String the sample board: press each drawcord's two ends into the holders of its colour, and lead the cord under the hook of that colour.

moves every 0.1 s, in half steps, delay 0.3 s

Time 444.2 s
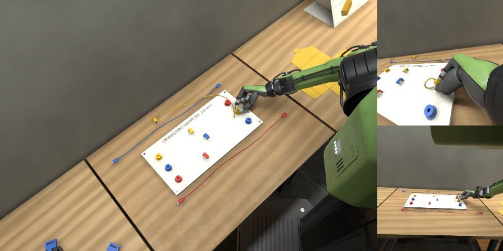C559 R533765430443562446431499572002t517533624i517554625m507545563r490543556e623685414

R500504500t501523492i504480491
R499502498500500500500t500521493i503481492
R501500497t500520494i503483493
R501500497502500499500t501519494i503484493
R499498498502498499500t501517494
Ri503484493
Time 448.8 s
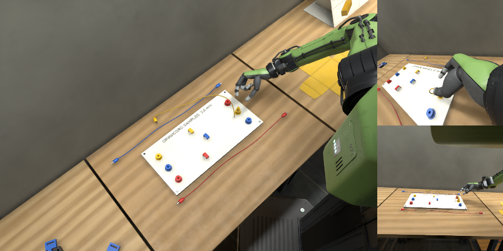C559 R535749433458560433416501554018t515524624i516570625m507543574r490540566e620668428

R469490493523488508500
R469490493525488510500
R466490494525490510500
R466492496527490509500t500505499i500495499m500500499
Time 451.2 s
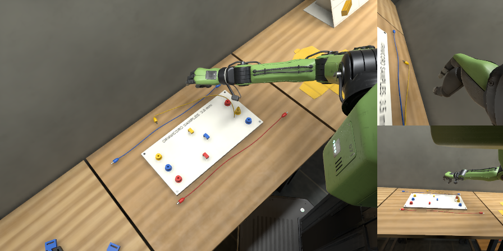C559 R483739440454580539412454489016t515525625i516569626m506543574r490540566e596697412

R447496480521500483500i500499500
R446494471519498482500
R445492463519494482500
R445488457516492481500
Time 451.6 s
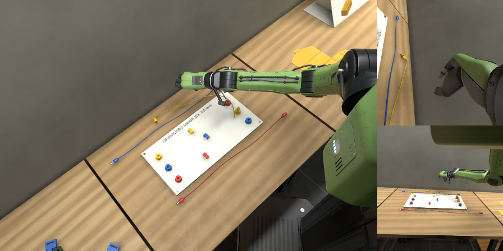C559 R473738438461576553408464484016t515525625i516569626m506543574r490540566e587702406

R445488452514490482500
R442484445513488482500
R443482440513484482500
R445478435513482482500
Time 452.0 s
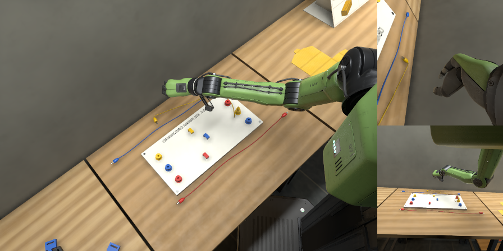C559 R460736430470572563405482475016t515525625i516569626m506543574r490540566e569706394

R450476438509482484500
R470484460505490490500
hold
R501500497
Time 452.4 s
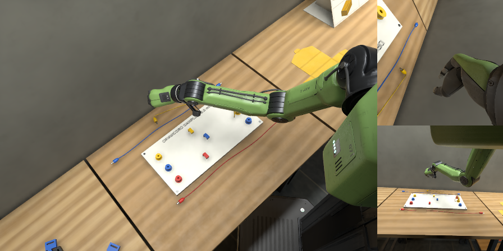C559 R449733419472570566407496464016t515525625i516569626m506543574r490540566e558706386

hold
hold
hold
hold
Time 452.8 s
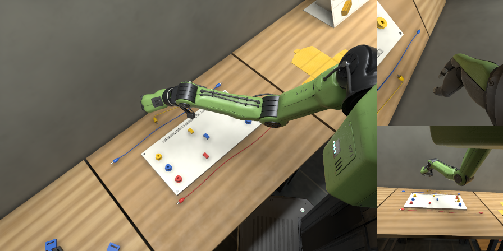C559 R445731414472570566408501460016t515525625i516569626m506543574r490540566e553705383

R499498498
hold
R500498500
hold
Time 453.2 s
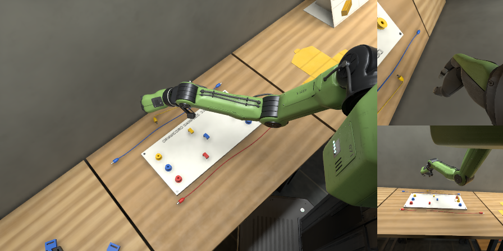C559 R445731413472570566408501460016t515525625i516569626m506543574r490540566e553705383

hold
R500504500
R500514500e500512500
R500528500e500528500
R499540498e500540500
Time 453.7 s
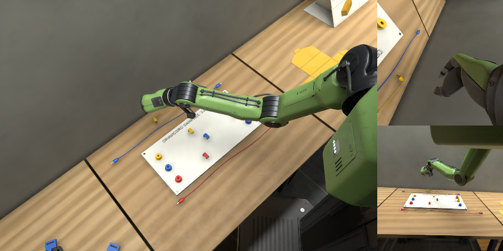C559 R445731413472570566408501460016t515525625i516569626m506543574r490540566e553705383

R500550500e502544499
R500552500e502544499
R500550500e502542499
R499542498e500542500
